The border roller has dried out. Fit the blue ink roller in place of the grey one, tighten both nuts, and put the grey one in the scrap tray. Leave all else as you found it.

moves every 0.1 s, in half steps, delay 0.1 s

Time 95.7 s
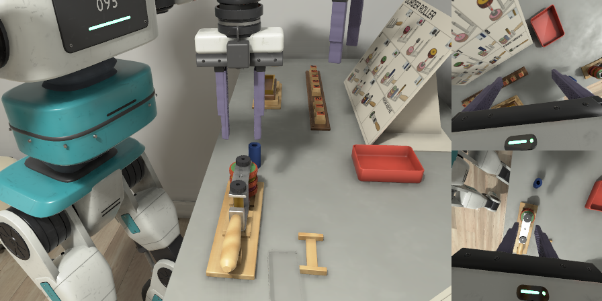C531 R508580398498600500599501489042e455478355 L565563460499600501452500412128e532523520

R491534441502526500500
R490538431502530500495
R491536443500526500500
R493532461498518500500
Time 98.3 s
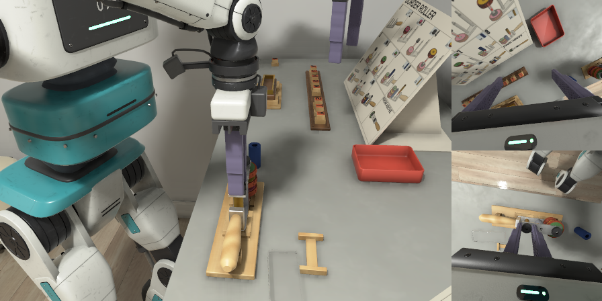C531 R505594380500600498494502600025e454497333 L565562460499600501452500412128e532523520

R500500502502384500500e501522488
R500500502500384500500
R500500502500386500500
R500500502502386502500
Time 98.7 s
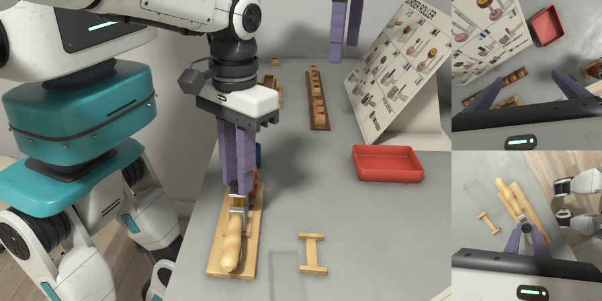C531 R505594380501600499427502568025e454501331 L565563460499600501452501412128e532523520

R500500502502384502500e501520492
R500500502500384500500
R500500502500386500500
R500500502500386500500
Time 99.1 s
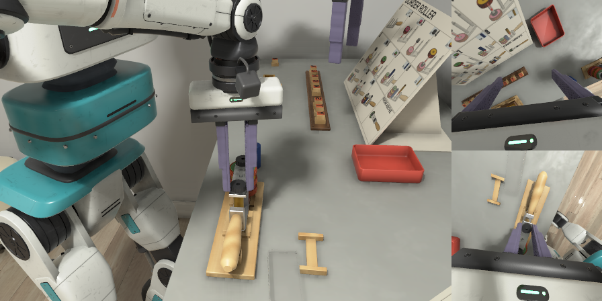C531 R506594380502600500403501477025e455507329 L565563460499600501452501412128e532523520

R500502502500384502500e501514494
R498500502500384502500
R498500502500386500500
R500500502500386500500
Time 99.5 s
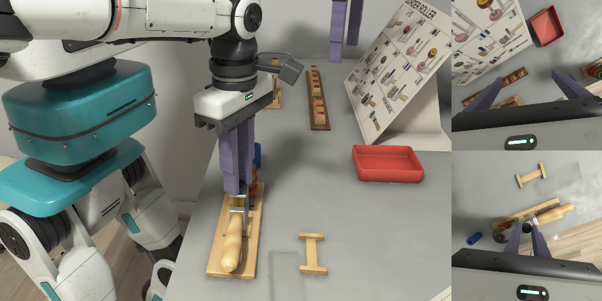C531 R506594380501600501455501410025e455511327 L565562460499600501452500412128e532523520

R500500502500392500514e502510500
R500500502500432500508
hold
hold
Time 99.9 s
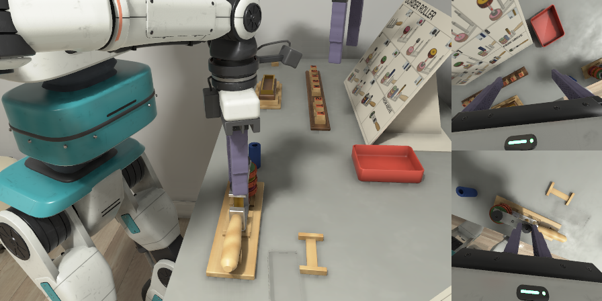C531 R506594381500600501515501401025e455512327 L565563460499600501452501412128e532523520

hold
hold
R500500498500508500500
R500500498500550500500
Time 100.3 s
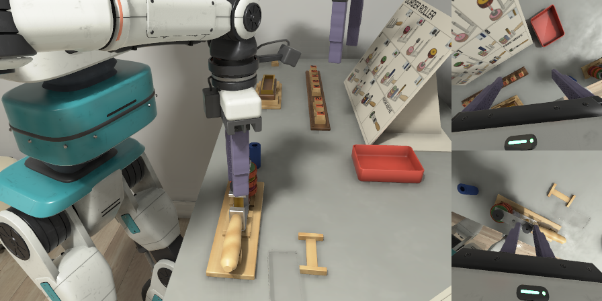C531 R506594381500600501516501401033e455512327 L565563460499600501452500412128e532523520

R500500500500594500500
R500502500500614500500e501484506
R500502500500618500500
R500500500500618500500
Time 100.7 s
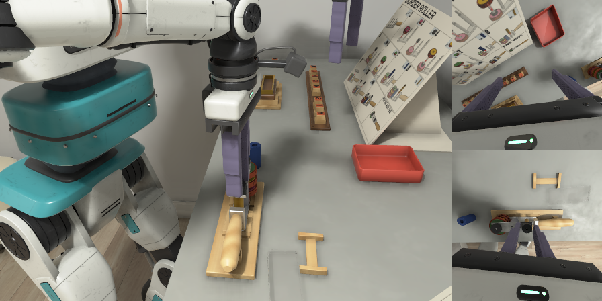C531 R506594380501600501448501414033e455509328 L565562460499600501452500412128e532523520

R498498500500618500500e499482506
R500498500500618500500
R500500500502616500500e499482506
R500500498502616500500
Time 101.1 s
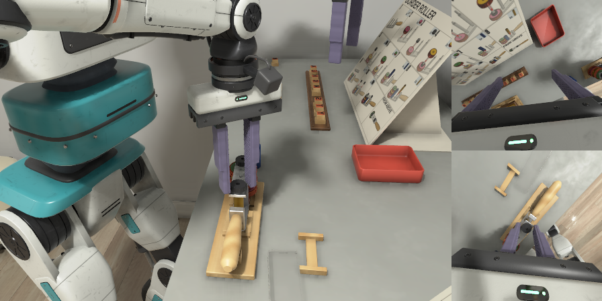C531 R506594380501600500401501487033e455506329 L565563460499600501452501412128e532523520

R500500500500618500500
R500500500500618500500e499476512
R500500502500618500500
R498500500500618500500
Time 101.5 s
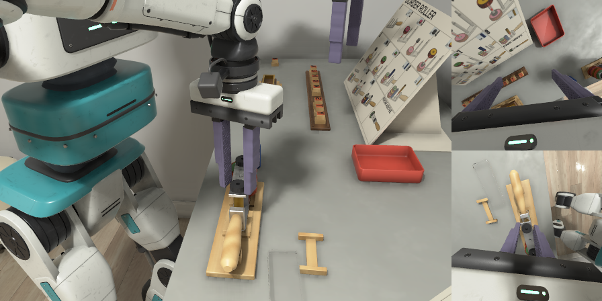C531 R505594380501600499428501569033e454501331 L565563460499600501452501412128e532523520

R500500500500618500500e497474512
R500500500500618500500
R500500500500616500500
R500500500500616500500
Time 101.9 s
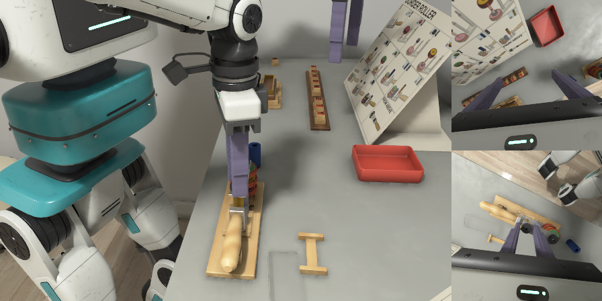C531 R505594380500600499498501600033e454497334 L565562460499600501452501412128e532523520

R500500500500618500500e499468524
R500500500500618500500
R500498500500618500500
R500500500500618500500
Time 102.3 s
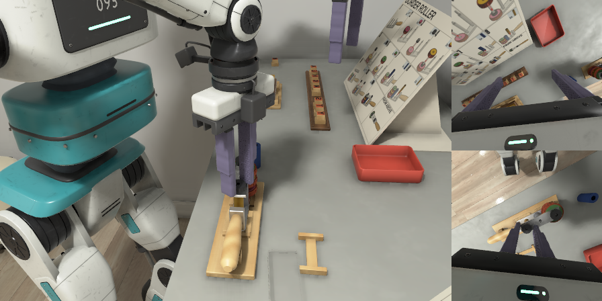C531 R505594381499600500583501555033e454489339 L565563460499600501452501412128e532523520

R500500500500616500500
R500500500500616500500
R500500500500610500488
R500500500500568500500
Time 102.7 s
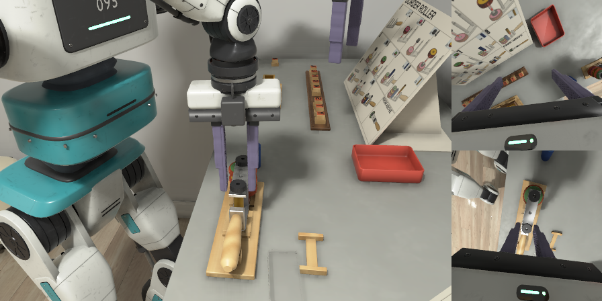C531 R506594381499600501596501471033e453482346 L565563460499600501452501412128e532523520

R500498500500524500500
hold
hold
hold
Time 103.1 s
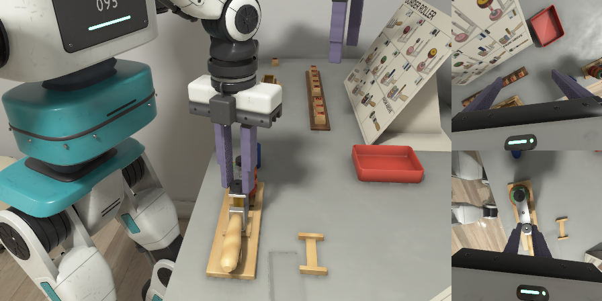C531 R506594381499600501587501452026e453481347 L565563460499600501452501412128e532523520

R500500500500490500500
R500500502500450500500
R500500502500406500500
R500500502500386500500e502528469
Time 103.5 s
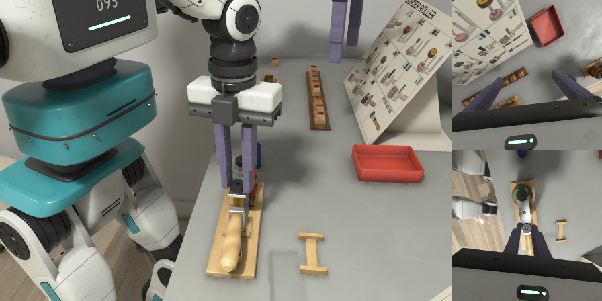C531 R506594381499600500597501476026e453484344 L565563460499600501452500412128e532523520

R500500500500382500500
R500500500500382500500
R500500500500382500500
R500500500500382502500
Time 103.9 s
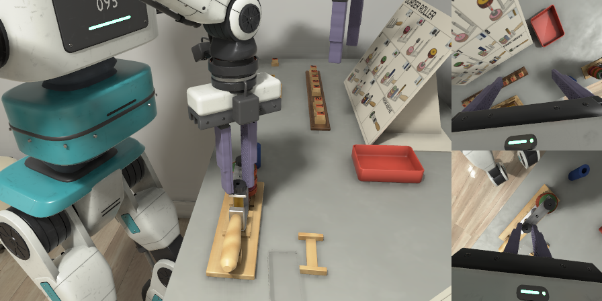C531 R505594381499600499586501552026e454489339 L565563460499600501452500412128e532523520

R500500502500382502500
R500500502502384500500e500526482
R500500502502384500500
R500500502500382500500
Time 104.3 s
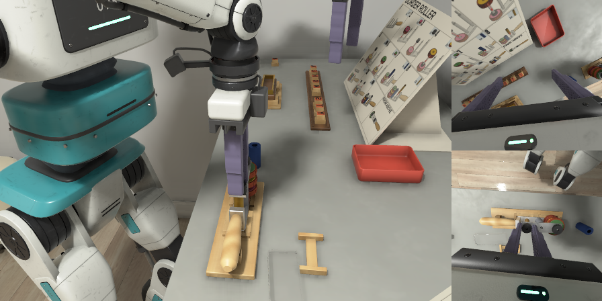C531 R505594380500600499503501600026e454497333 L565563460499600501452501412128e532523520

R500500502500382500500
R500500500500382500500e501520488
R500500500500382500500
R500500502500382500500
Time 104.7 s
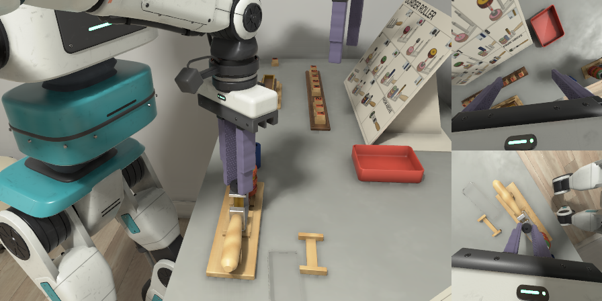C531 R505594380501600499431502572026e454501331 L565562460499600501452500412128e532523520

R500500502500382502500
R500500502500382502500e501516494
R498500502502382500500
R498500500502382500500
